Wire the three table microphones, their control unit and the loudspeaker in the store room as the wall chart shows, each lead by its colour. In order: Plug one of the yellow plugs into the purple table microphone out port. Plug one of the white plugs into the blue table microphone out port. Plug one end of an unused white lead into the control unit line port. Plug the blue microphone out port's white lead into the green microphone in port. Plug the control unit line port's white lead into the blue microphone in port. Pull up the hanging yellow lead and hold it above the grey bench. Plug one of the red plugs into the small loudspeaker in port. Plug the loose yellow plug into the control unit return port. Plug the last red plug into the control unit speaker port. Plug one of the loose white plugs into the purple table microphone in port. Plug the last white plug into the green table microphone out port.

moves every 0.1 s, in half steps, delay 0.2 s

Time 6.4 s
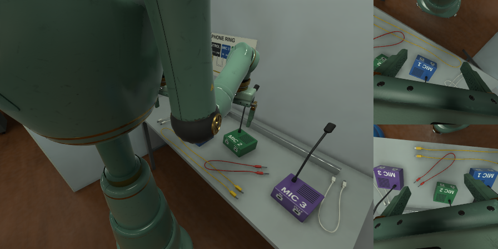C537 R538592378501600499417501556110e503546315 L474599409498600500415499553110e406545388

hold
B500500497
B500502488
B500504476
B500505464
B500507453
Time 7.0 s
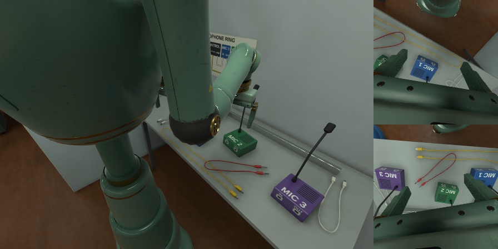C537 R539592376501600499419501558110e502546314 L476599409498600500417499555110e406545389

B500508444
B500509435
B500510429
B500511425
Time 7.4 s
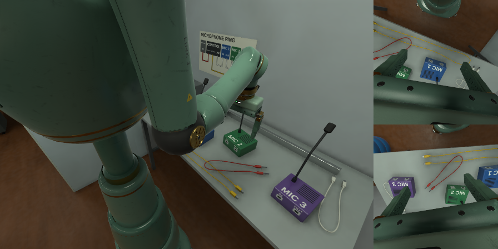C537 R540592363501600499428501570110e495546308 L482599405498600500426499567110e410545395

B500512423
B500512422
B500511425
R500500500 B500510428
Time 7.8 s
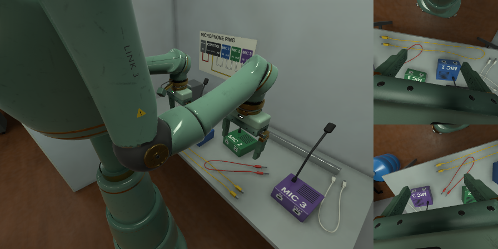C537 R537592343500600499446501584110e482546300 L491599397498600501443499582110e418545403

B500509434
B500509441
B500508450
B500506460
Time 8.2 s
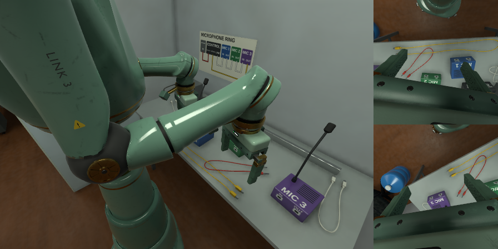C537 R532592328500600499463501593110e468546295 L496599389499600501459499591110e428545409

B500504472
B500502485
hold
hold
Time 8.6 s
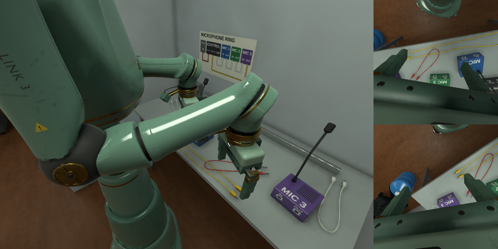C537 R527592318500600499474501597110e459546293 L499599384499600501471499596110e434545412

hold
hold
Re506498482
Re519492448
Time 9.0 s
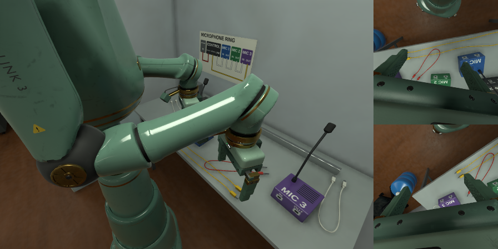C537 R527592317500600499475501597110e459546293 L500599383499600501472499596110e434545412

Re533484422
Re541476414
Re548468417
Re553462422
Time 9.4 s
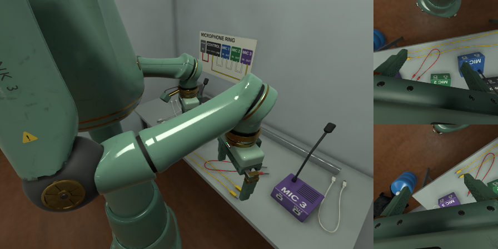C537 R527592317500600498475502597110e462544284 L499599383499600501472499596110e434545412

R500498502e555458429
Re558454439
Re557450445
Re557448454
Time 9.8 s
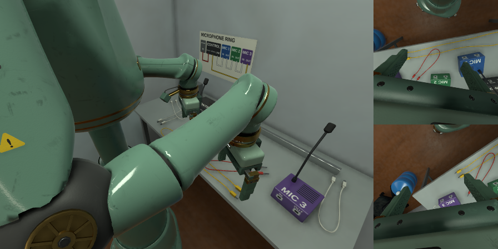C537 R527592318500600498475502597110e473537268 L499599383499600501472499596110e434545412

Re555446462
Re555446471
R498500500e552448477
Re549450482
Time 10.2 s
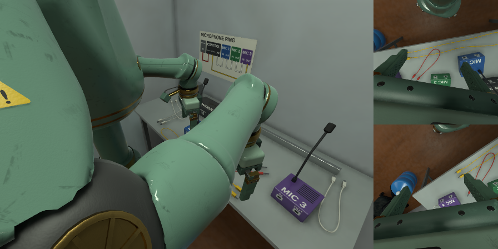C537 R527592317500600498475502597110e486526258 L500599383499600501471499596110e434545412

Re549450488
Re546452493
Re543454498
Re541454501
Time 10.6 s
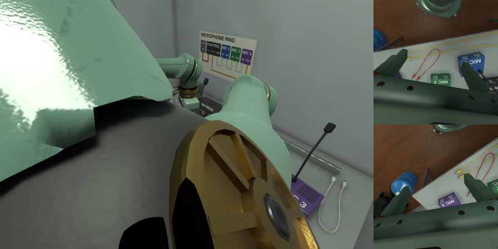C537 R527592317500600498475502597110e496515254 L499599383499600501472499596110e434545412

Re540454505
R500494502500502502460e537458510 L499496504500502500470
R512472516495512503460e540466521 L495472530497512497500
R522448534489524505460e542476537 L490444562495522495500
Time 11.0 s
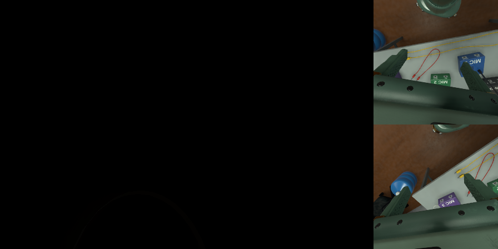C537 R527592317500600498475502597110e505506255 L499599383499600501472499596107e434545412

R528434547485530506500e544478549 L488430581494528493500
R529430553485532506500 L488426587494530493500
R530432550485532506500 L488426587494530493500
R531434544484530504460 L487428583495530495500
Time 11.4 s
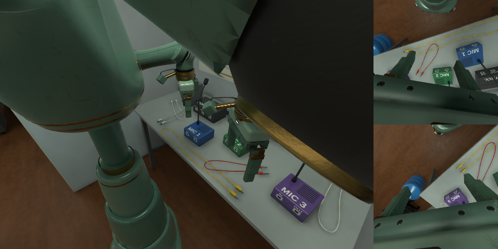C537 R532581324496599491493509599110e514499262 L498587396503600497488503599080e429546420

R531432544484530502460 L488428581496532493500
R529432546484532502460 L490428580496530493500e500478597
R530432548482532502487 L489426585496530493500e507456642
R530432548482530502500 L488426587496530493500e503434653
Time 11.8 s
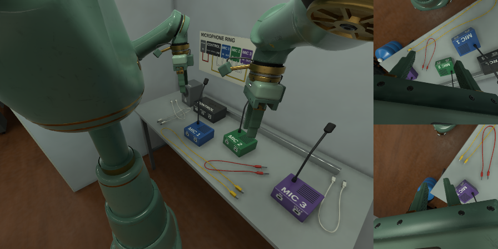C537 R539567334490598481516520597021e523493275 L496572413508599492511507599080e425545431

R530430548484530500500 L487426585496530491500e491432627
R529432545483530498500 L486426581496530491500e481440593
R531432542481530496500 L485424577498530490500e478444573
R531430542481530496500 L486422579498530490500e476446563
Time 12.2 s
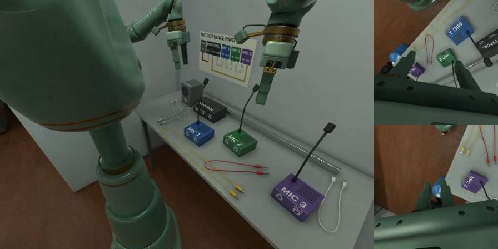C537 R546552345484595472538532587019e530483290 L494556431513598487533508594080e425533459

R531432544481528496500 L488426581498528490500e476450553
R531434546481528496500 L489428583497528488500e476450545
R529432546480528494500 L489428583499530488500e477452540
R527436543480526494500 L488426581499530488500e480450538
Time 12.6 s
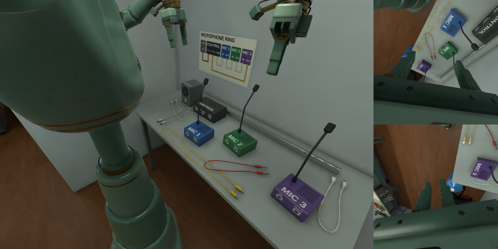C537 R552539353480591463554542573019e531471308 L492541445517597483551507586080e420522473

R517458527486516495500 L488424579499528488500e477440540
R506484509495506497500 L489428577499526488500e474436539
L493454547500516492500e483454525
L497482513501506498500e494484508
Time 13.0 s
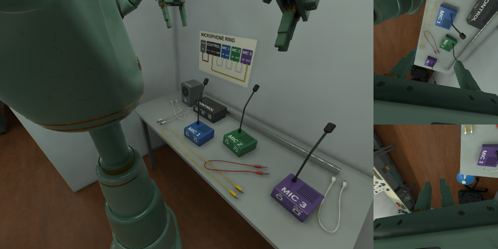C537 R557526362475586455568548556019e526466328 L490523465522595477570501571080e414511482

R501500496 Le500498500
hold
hold
R498502500 L499504502e495498503
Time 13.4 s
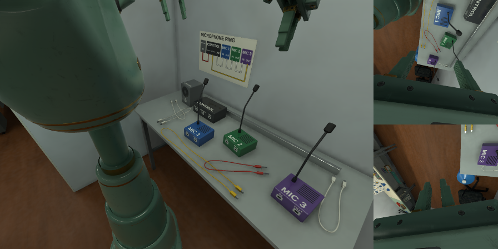C537 R558526361475586456568548556019e526465328 L489519469523594476574499567080e412505485

R498508500 L499508502e488492509
R498514500e499512502 L498514500e484488512
R498520500e499516502 L498520499e482492512
R500528500e500524500 L498528499e484500510
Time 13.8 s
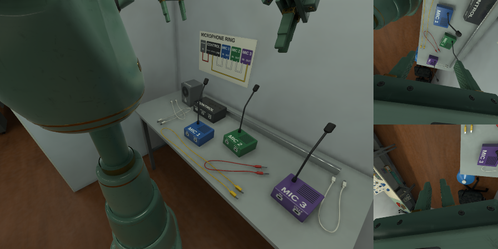C537 R558528361475586455568548556019e526466328 L489521469523594476574499567080e411504485

R500534500e500532500 L500534500e488508509
R500538500e500536500 L500538500e490514509
R500544500e500540500 L500544500e489520507
R500550500e500544500 L500550500e489524505
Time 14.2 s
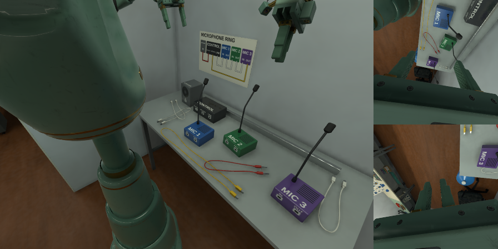C537 R557535362475586456568548556019e526472329 L489527469523594476574499567080e408504488

R500548498e500542500 L500548498e491526504
R498544499e502542500 L498544499e493528504
R500540500e501540498 L498538500e495526503
R500536500e502536500 L500534500e497524503
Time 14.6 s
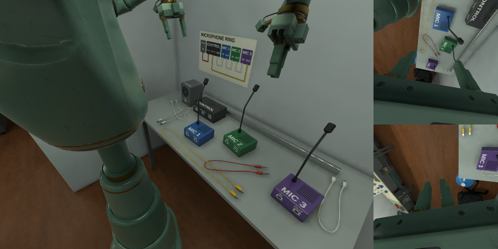C537 R558544361475586455568548556019e526481329 L489537469523594476574499567080e406509489

R500534500e500532500 L500532500e497524503
R498534499e502532500 L500534498e497526503
R498534499e501534498 L500536498e497528503
R500536500e502536500 L498538499e497530503
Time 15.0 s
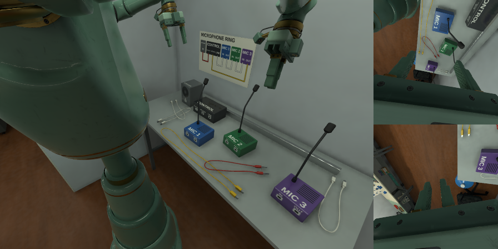C537 R558552362475586456568548556019e526489329 L489545469523594476574499567080e405514489

R500542500e502542500 L500540500e497532503
R500542500e502542500 L500542500e499534502
R500538498e501538498 L500538500e499534502
R500540498e501540498 L500540498e498536500
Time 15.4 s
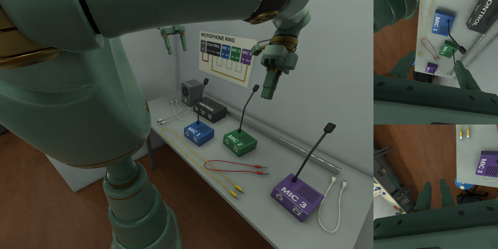C537 R557562362475586456568548556019e526497329 L489555469523594476574499567080e405521490

R500540498e502538500 L500538498e498532500
R500534500e502532500 L498532500e498528500
R498530500e502530500 L498532500e499530502
R498538500e503536497 L500538498e500536502
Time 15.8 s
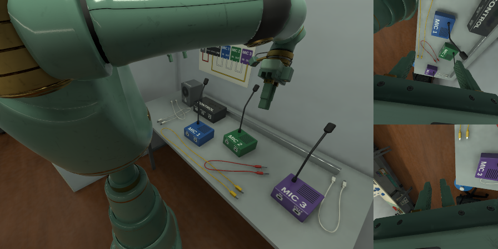C537 R558570361475586455568548556019e527506329 L489563469523594476574499567080e405528490

R500546498e503542497 L500544498e500540500
R501540498e504538499 L500540500e498536500
R500536500e504536499 L500538500e500536500
R498534500e503532497 L500534498e500534502
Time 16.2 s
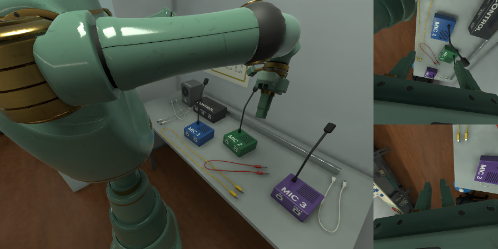C537 R558579361475586456568548556019e527513328 L489572469523594476574499567080e404535490

R500538500e505536497 L500538498e500540500
R500540498e505538497 L498540500e500542500
R500540498e505536497 L500538500e500540500
R500538500e506536499 L500538500e500538500
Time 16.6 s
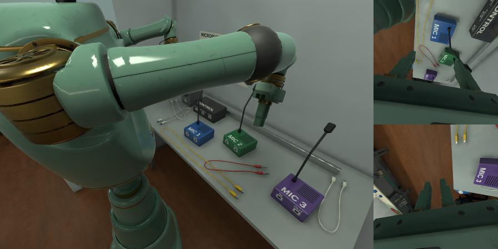C537 R558587362475586456568548556019e528521328 L489580469523594476574499567080e404544491

R500536500e506534499 L500536500e500538500
R498536500e505534497 L498538499e500540500
R498538500e507536496 L500540498e500542500
R500542500e508536498 L500540500e502542500
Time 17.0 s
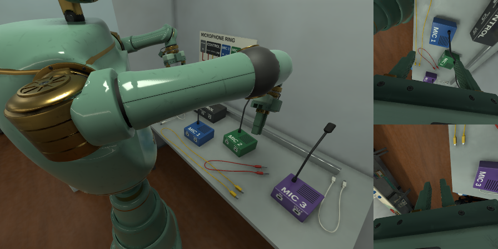C537 R558596362475586455568548556019e529529327 L489588469523594476574499567080e404552491

R501542498e508536498 L500540500e502544500
R500540498e507536496 L500540498e502544500
R498538500e507534496 L500538498e502540500
R500536500e508532498 L498536500e500540500
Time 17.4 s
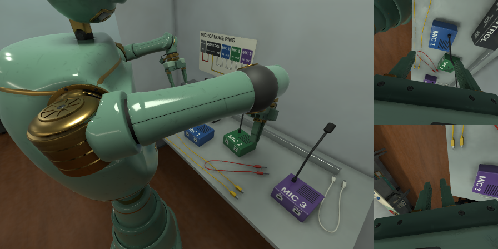C537 R558605362475586455568548556019e531537327 L489597469523594476574499567080e404562491

R500540498e509534496 L498540500e500544500
R500542498e509538496 L500544498e502548500
R500538500e509534496 L500538498e502544500
R498538500e510532498 L500538500e502544500
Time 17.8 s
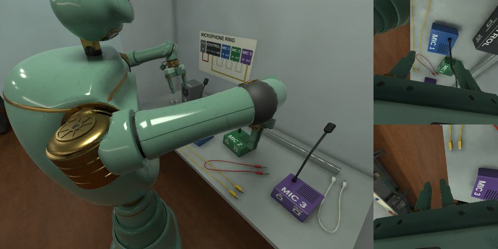C537 R558614361475586455568548556019e533544326 L489606469523594476574499567080e404571490

R498540499e510534498 L498540500e502546500
R500534500e509530496 L500536500e502544500
R500530500e509524496 L500530498e502538501
R500522498e507518496 L498522499e502532501
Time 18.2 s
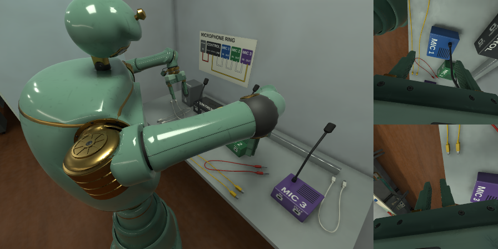C537 R558622362476586455568548556019e535551325 L489615469523594476574499567080e405581490

R498516499 L498516500e500520500
R498508500 L500508500e500508500
Le500502500
hold
